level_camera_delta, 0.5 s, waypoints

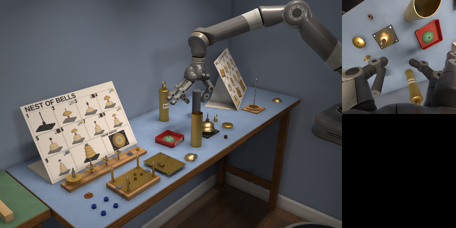R 111 534 1430, -5 100 -1, -93 -5 -35, 54, tips 0 -40 168, 30 121 160, 0 36 170, -30 119 162. Camera 701, 0 39 92, 100 0 0

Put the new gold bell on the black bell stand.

R597442580500482498498t500501497i500502499m500500497r500504496
